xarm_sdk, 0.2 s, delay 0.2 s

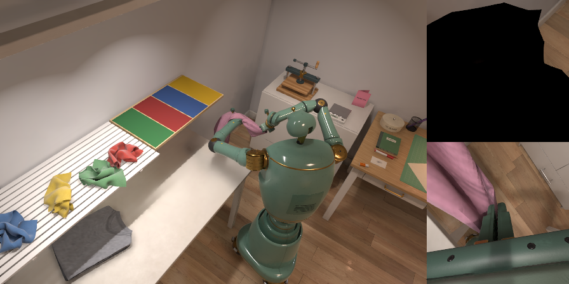R 476 51 955, 46 -2 -89, 33 -92 19, 3. L 712 273 824, 67 22 -70, -12 -91 -40, 4. Base. Camera -927 742 2302, 69 -17 -70, -16 -98 8
right.set_servo_cartesian([475.6, 51.4, 955.0, 167.7, -24.6, 24.7])
right.set_gripper_position(24)
left.set_servo_cartesian([711.9, 272.8, 824.1, -150.1, -35.7, -26.3])
left.set_gripper_position(28)
base.move(0.0, 0.0, 0.0)

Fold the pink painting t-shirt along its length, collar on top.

right.set_servo_cartesian([465.6, 50.2, 933.9, 167.4, -20.5, 29.5])
right.set_gripper_position(34)
left.set_servo_cartesian([722.4, 296.9, 843.1, -164.2, -40.3, -6.4])
left.set_gripper_position(40)
base.move(-0.1, 0.0, 0.0)
